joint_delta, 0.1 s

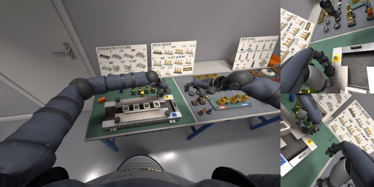R joints 89 82 -95 121 76 -49 19, 476 -309 171, 0 0 -100, 90 43 0, 68, tips 15 5 124, 23 89 125, 7 88 126, -10 40 66, -21 39 60. L joints 76 7 -89 83 58 -55 32, 536 -143 102, -1 0 -100, -64 77 1, 33, tips 15 -25 124, 24 -74 125, 7 -72 125, -10 -40 66, -21 -40 59. Torso joints 699. Base. Head 0 50. Camera 127 0 603, 64 0 -77, 0 -100 0

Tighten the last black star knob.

R500500500500500500500499t500500500i500500500m500501500r500500500l500500500 L500500500501500500500496t500496500i500500500m500501500r500500499l500500500 B500500500
